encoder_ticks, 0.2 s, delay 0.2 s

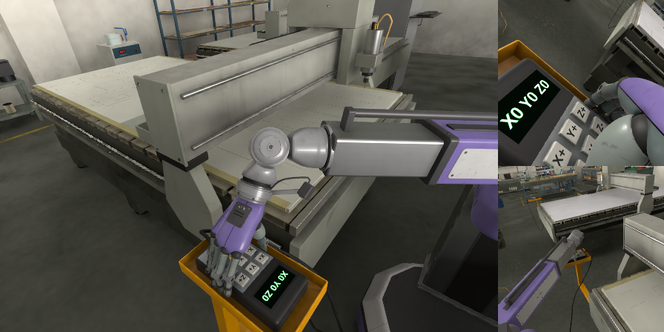R joints 47 96 166 29 -74 -52, 595 -449 114, -1 2 -100, 100 4 0, 93, tips 16 -8 123, 21 106 116, 4 104 123, -13 105 119, -28 99 100. Torso joints 505. Camera 810 -229 548, -62 -56 -56, -64 77 -6
2587,3143,166,2381,1211,1456,93,16,-8,123,21,106,116,4,104,123,-13,105,119,-28,99,100,505

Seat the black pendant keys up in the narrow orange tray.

2588,3142,166,2380,1211,1454,84,10,25,121,21,91,119,5,82,124,-12,88,123,-28,100,100,505
